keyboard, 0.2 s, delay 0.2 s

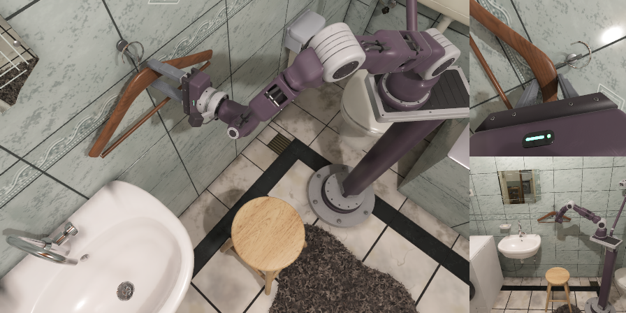R -213 576 484, -86 -2 52, 13 -98 17, 49. Camera 1658, -3 91 41, 100 3 0

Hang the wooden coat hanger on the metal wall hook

> a3 f14 w2 x10
